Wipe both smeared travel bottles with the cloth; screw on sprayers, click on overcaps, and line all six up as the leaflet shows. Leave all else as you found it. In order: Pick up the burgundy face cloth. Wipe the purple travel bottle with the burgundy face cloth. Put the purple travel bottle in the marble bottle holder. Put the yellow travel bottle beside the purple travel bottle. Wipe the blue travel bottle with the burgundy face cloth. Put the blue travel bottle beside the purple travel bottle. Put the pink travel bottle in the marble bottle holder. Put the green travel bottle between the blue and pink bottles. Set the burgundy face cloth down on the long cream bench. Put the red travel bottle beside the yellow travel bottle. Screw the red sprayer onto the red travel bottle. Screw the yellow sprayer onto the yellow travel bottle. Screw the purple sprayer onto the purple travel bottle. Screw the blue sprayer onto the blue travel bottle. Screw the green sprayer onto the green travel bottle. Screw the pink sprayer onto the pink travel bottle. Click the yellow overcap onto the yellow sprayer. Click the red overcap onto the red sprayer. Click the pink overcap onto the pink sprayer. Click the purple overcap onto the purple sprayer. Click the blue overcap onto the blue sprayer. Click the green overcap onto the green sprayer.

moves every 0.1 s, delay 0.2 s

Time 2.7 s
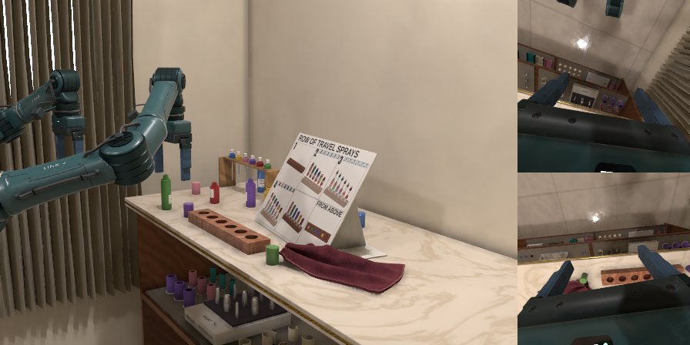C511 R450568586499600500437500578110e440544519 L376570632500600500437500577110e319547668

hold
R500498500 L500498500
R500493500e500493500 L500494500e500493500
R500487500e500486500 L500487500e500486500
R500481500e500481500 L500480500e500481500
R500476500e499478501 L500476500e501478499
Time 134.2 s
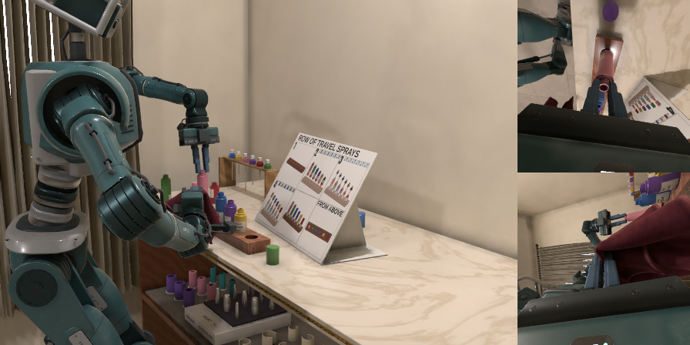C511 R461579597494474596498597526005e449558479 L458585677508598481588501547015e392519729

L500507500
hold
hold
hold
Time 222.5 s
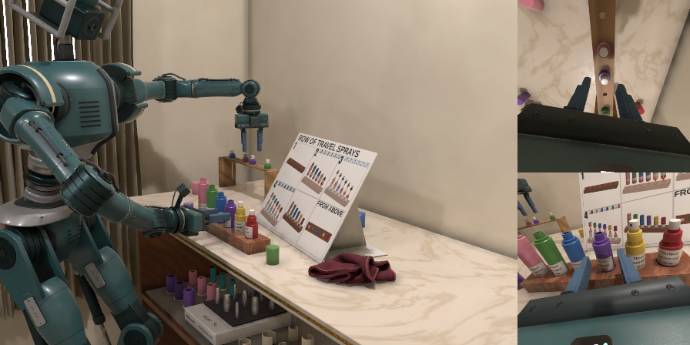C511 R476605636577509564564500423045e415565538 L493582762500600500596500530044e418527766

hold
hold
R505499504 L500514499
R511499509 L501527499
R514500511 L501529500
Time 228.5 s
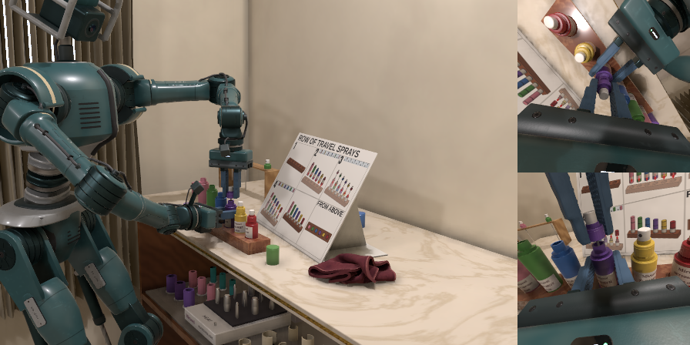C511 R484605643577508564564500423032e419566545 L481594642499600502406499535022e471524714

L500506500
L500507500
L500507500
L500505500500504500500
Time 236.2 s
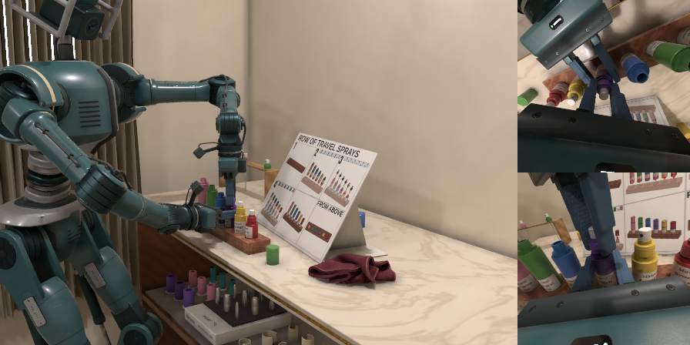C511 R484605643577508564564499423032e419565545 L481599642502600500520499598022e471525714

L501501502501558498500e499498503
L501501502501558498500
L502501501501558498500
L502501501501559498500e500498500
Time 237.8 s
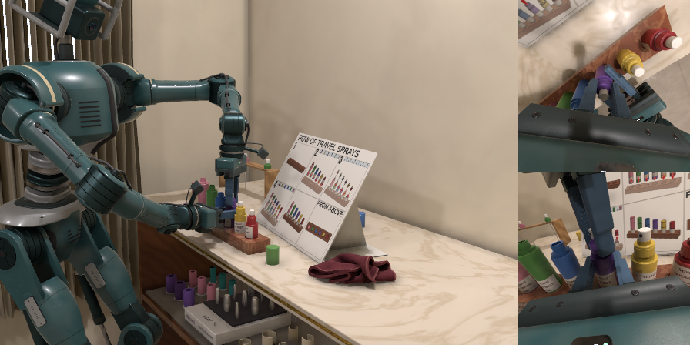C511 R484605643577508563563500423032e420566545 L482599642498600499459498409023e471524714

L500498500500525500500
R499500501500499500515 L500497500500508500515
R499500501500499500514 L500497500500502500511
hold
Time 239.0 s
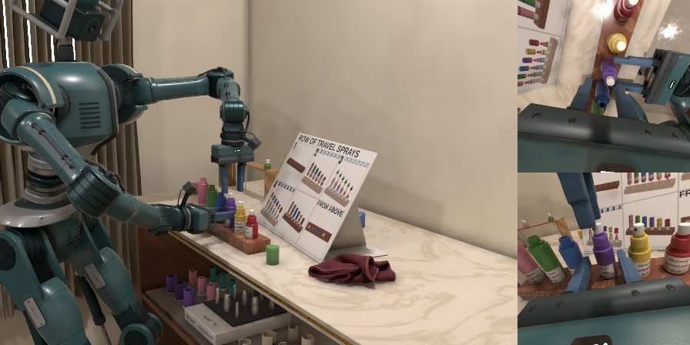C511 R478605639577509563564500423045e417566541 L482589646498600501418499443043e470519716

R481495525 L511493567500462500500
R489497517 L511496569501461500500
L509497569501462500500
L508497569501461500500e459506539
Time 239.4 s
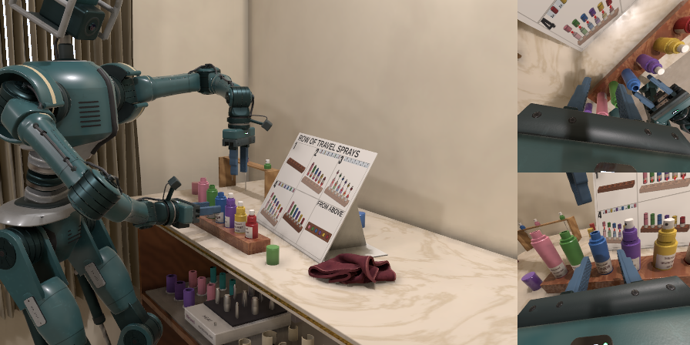C511 R468603648577509564564500423045e416568543 L486583673499600500459499409044e458517738

L507497569501462500500e458506534
L505497570501461500500e458509530
L502497570500461500500
L498497570500461500500
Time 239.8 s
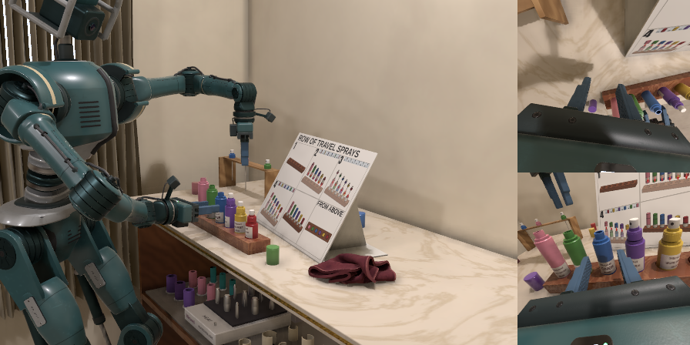C511 R468603648577509564564500423045e417569544 L489581702499600500514500401044e441520755

L496497570501462500500
L494497569501462500500
L491497569500462500500
L488497569500462500500e468512507
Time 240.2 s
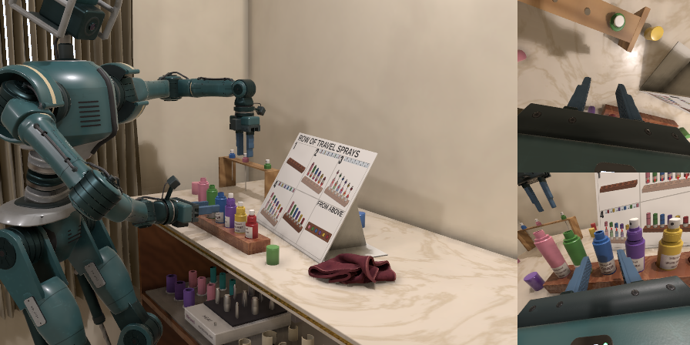C511 R468603648577509564564500423045e417568544 L488580731499600500565500424044e423525765

L486497568500462500500e473513505
L485497568500461500500e478512503
L484497568500462500500
L484499567500462500500
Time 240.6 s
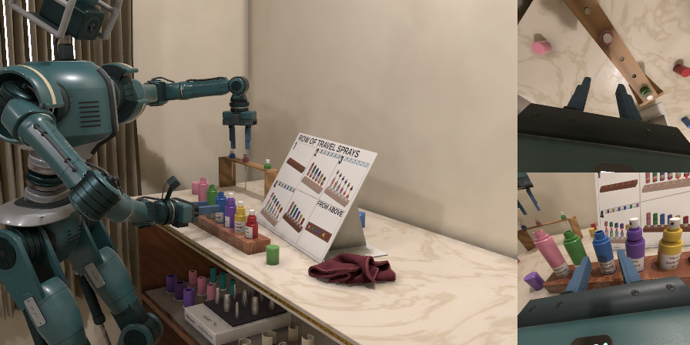C511 R468603648577509564564500423045e417568544 L482579759500600499596500471044e409530768

L485502564500463501500
L488508552501468501500
L492513539501475500500
L496510521501486500500
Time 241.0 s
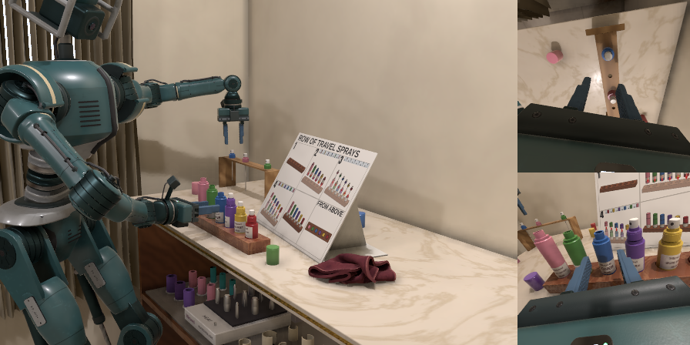C511 R468603648577509564564500423045e417568544 L475579786500600499597501525044e403532769

L499504507
hold
hold
R505499505 L501513499
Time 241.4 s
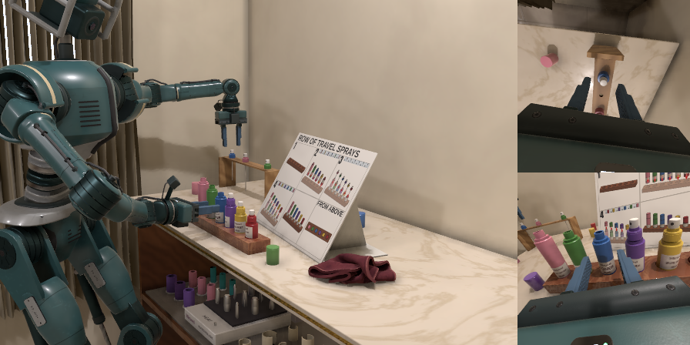C511 R468603648577509564564500423045e417568544 L473582794500600500591500542044e403532769

R511499509 L501526498e500504500
R514499511 L500529498
R514499511 L501522499500500500460
R513499510 L500511500500500500460
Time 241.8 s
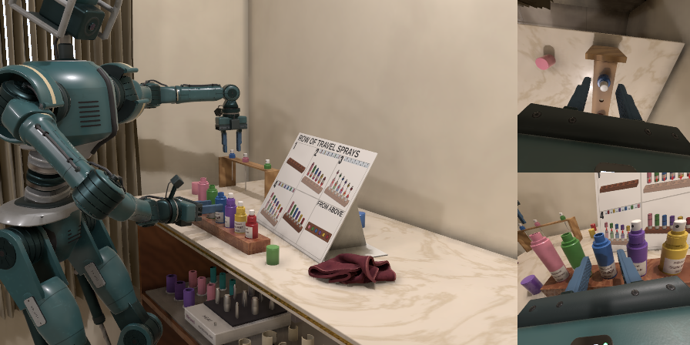C511 R471602651577509564564500423045e418568546 L474589793499600500591500541044e403532769

R512500510 L500504500500500499460
R508500506
hold
R501500500
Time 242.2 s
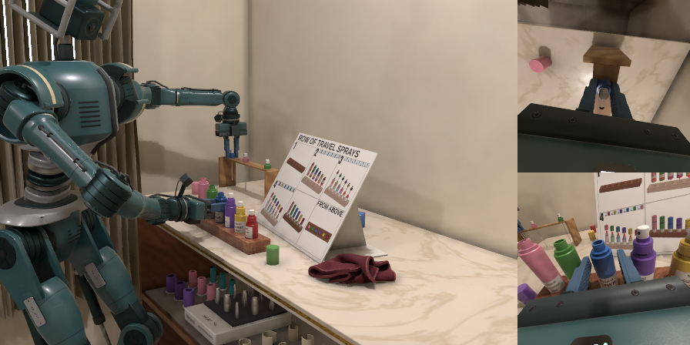C511 R476602655577508564564500423045e421569551 L473593793500600500591500541023e403533769

R500500500500500500460
R500500500500500500460
R500500500500500500460
R500500500500500500464
hold
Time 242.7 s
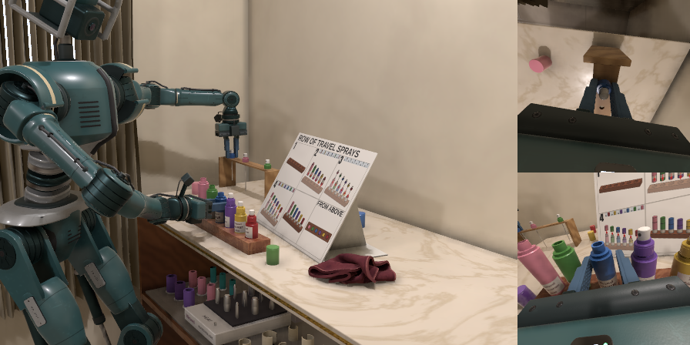C511 R476602655577508564564500423037e421569551 L473593793500600500591500541022e403533769

hold
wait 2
L501481500
L501461501
R500500500 L499443500
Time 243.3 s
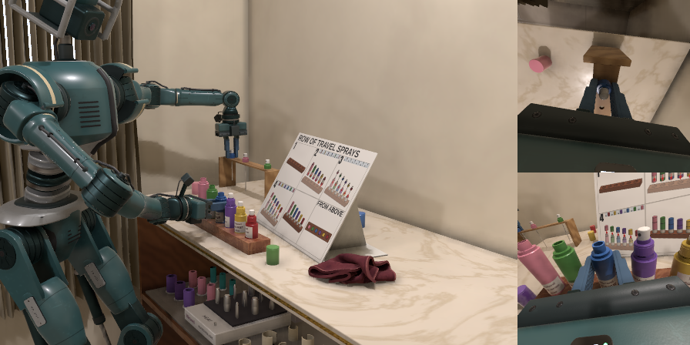C511 R476602655577508564564500423032e421569551 L473593793500600500591500541022e403533769

L500436498500499501500e510497499
L509436491500491501500
L521443482499481501500
L536465469499476501500
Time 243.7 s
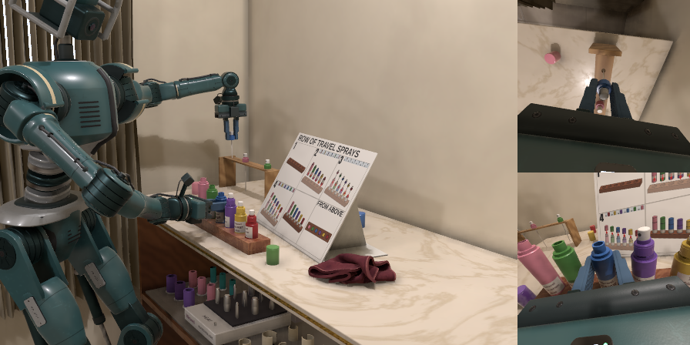C511 R476602655577508564564500423032e421569551 L474572793501600500591499542022e404532769

L547485458499475501500
L553498454499474501500
L553501453499474500500
L552502453499474500500
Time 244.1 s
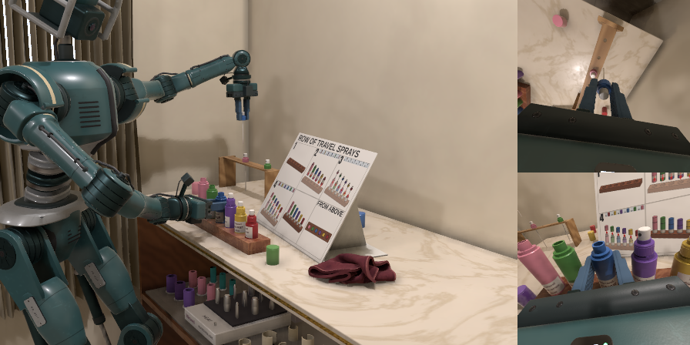C511 R476602655577508564564500423032e421569551 L487556782500600500574500568022e418526766

L551503451499474500500
L546503448499474500500e539487474
L539503442500474499500
L528502438500474499500
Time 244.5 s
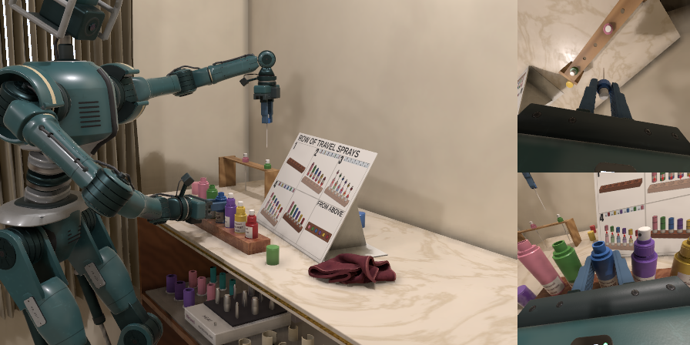C511 R476602655577508563564500423032e421569551 L509557762499600500544501590022e437520758

L517504434499475500500
L503503432498474500500
L490503432499474501500e507499493
L479503435499474501500e501497498
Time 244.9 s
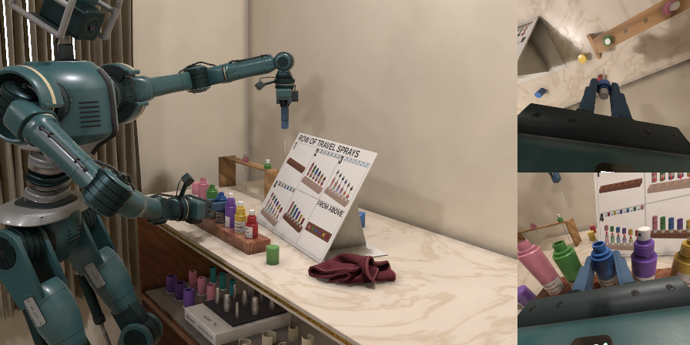C511 R476602655577508564564500423032e421569551 L522559736500600500508500600022e449517748

L471503437499474501500
L464503440499474501500
L459503442499474501500
L457503444499474501500
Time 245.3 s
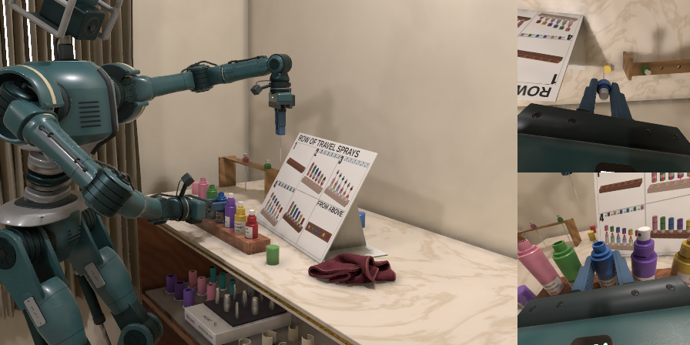C511 R476602655577508564564500423032e421569551 L515560709500600501471499596022e451517746

L456503445498473501500e506496493
L455504445499473501500e510493488
L456505446499474501500e514492482
L456507445499474501500
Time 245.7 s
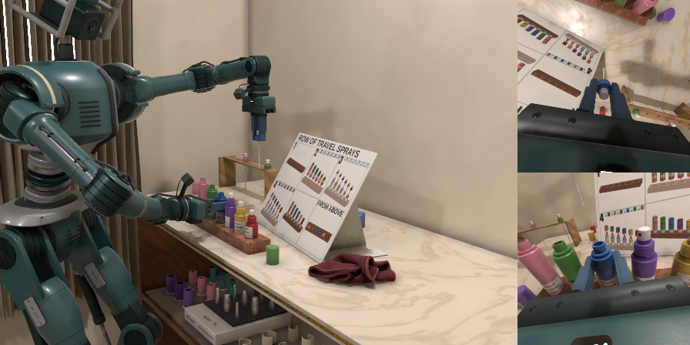C511 R476602655577508564564500423032e421569551 L498562685500600500437500578022e453516744

L458509448499475502500
L465512457499478501500
L475514469499483501500
L487510484500490501500
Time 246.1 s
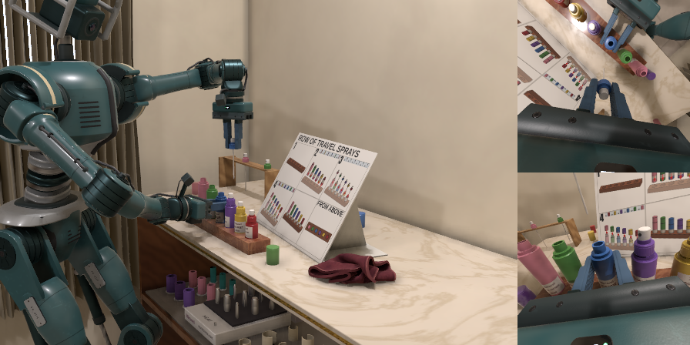C511 R476602655577508564564500423032e421569551 L480564662500600500413500550022e460514735

L496504494
hold
L500500500
L500501500
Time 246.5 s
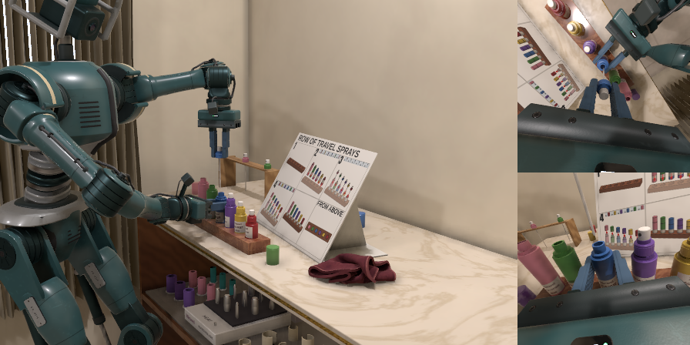C511 R476602655577508564564500423032e421569551 L473568654500600500406499535022e464514728

L501506500
L503511500501500500500
L502516500502500500500
L501520500
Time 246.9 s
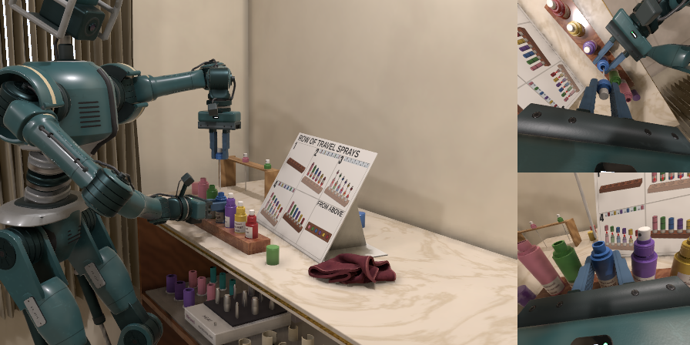C511 R476602655577508564564500423032e421569551 L474570654500600500406499535022e464514728

L500528500
L501535500e502512499
L500538500
L500532500
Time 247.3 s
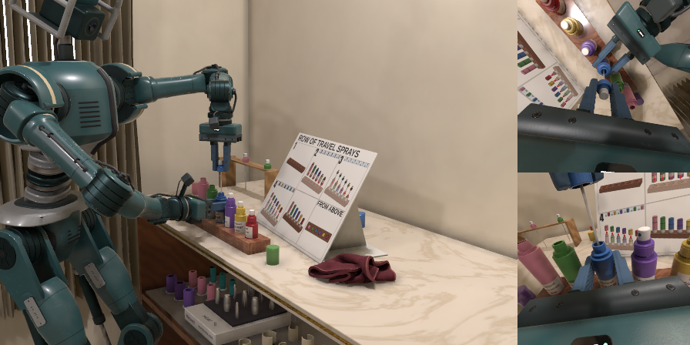C511 R476602655577508564564500423032e421569551 L474580654499600502407499535022e465518727

L500520500
hold
hold
hold
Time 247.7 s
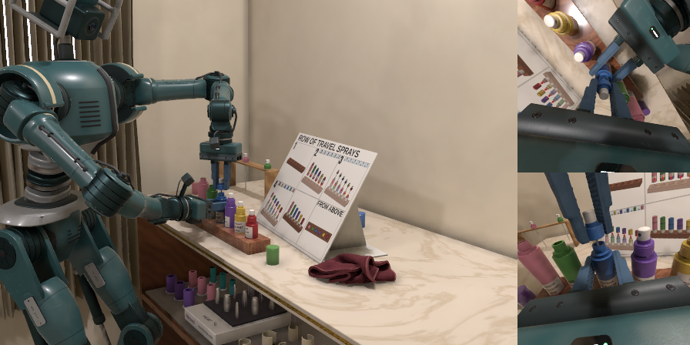C511 R476602655577508564564500423032e421569551 L474591654500600502407499536022e466523726

hold
L500502499
L500505499
L499507499
L500507499
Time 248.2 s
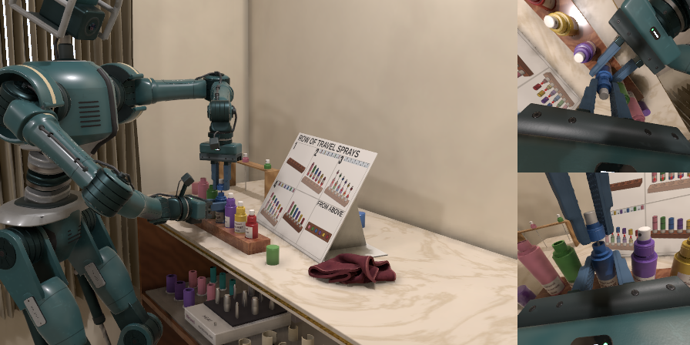C511 R476602655577508564564500423032e421569551 L474592654500600502407499536022e466523726

L500507500
L500505500500504500500
L500503501500523500500
L500501500500544499500e500498499
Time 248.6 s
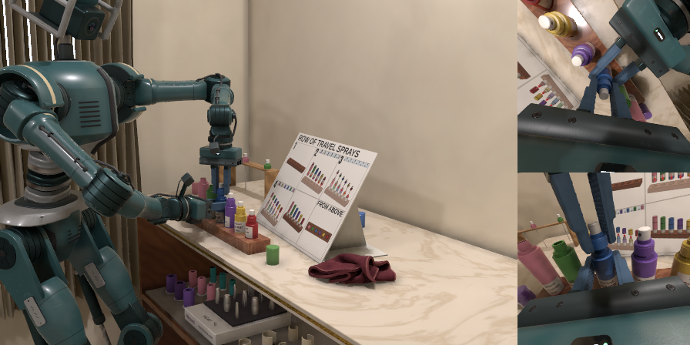C511 R476602655577508564564500423032e421569551 L474595653500600502407499536022e466525726

L500501501500555499500
L500501501500557498500
L500501501500557498500e499498501
L500501501500558499500
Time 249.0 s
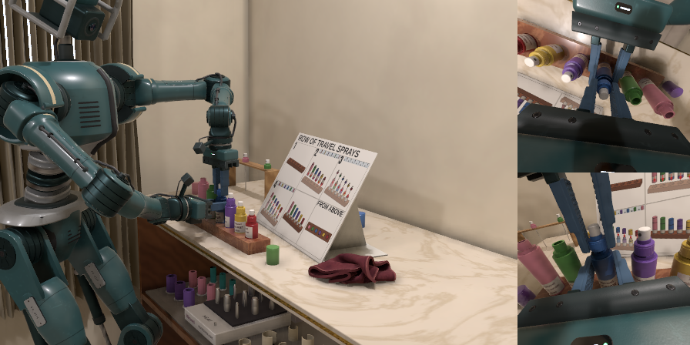C511 R476602655577508564564500423032e421569551 L474595653501600502445499584022e466524726

L500501501500558499500e499495501
L500501501500557499500
L500501501500557498500
L501501501500557498500
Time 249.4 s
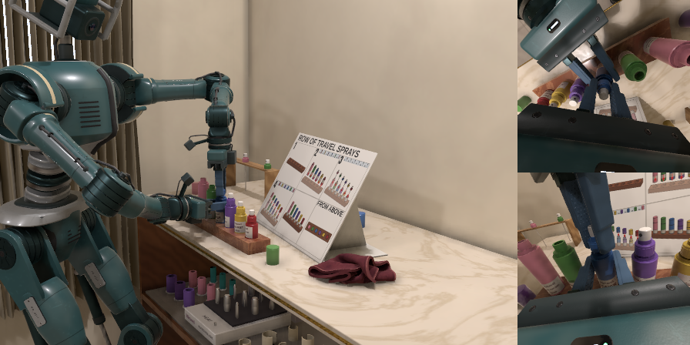C511 R476602655577509564564499423032e421569552 L474595654502600500525499597022e466523726

L501501501500558499500e499497501
L501501502501558499500
L501501502501557498500
L501501502500558498500
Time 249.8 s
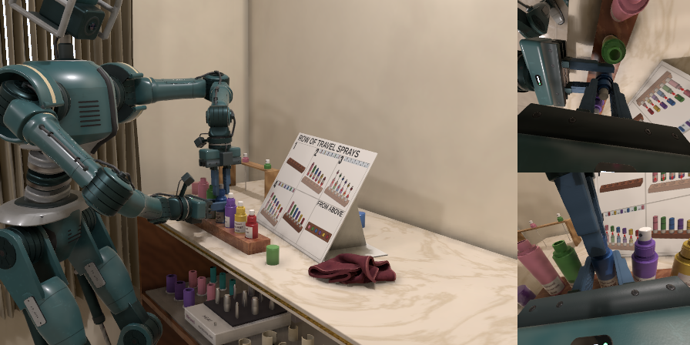C511 R476602655577509564564500423032e421568552 L474595654501600498588500547022e465523727

L502501501500557498500e499498501
Re503498499 L502501501501557498500
L502501501501558498500
L503501501500558498500
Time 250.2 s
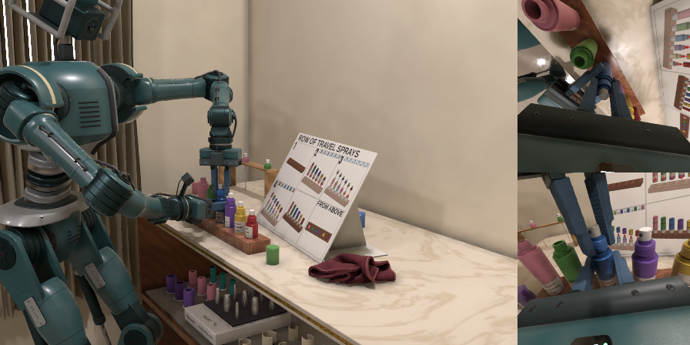C511 R476602655577509564564500423032e421569552 L474595654499600497594500466022e465522728

L502501501500557497500
L502501500500557497500
L502501500500558497500e501497498
L502501499499557498500
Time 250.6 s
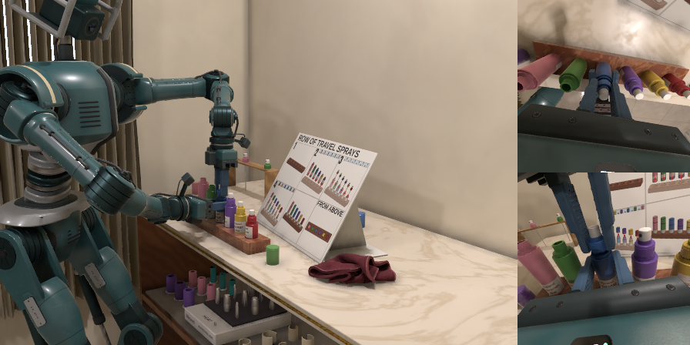C511 R477602655577509564564500423032e422568552 L474595654498600498538499408022e465522727

L502501499499558498500
L501501499499558498500e501499497
L501501499499557498500
L501501499499554499500
